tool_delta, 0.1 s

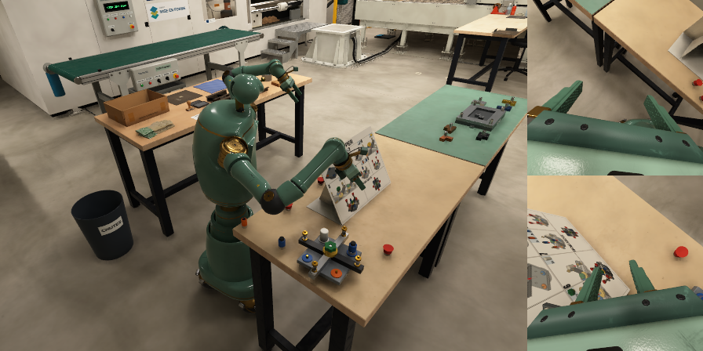R 341 757 1083, 55 82 14, 24 0 -97, 50. L 168 676 1855, 60 79 -15, -25 0 -97, 110. Base. Camera 953, -2 55 84, 100 5 0

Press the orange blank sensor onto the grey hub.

R500500500 B499499500
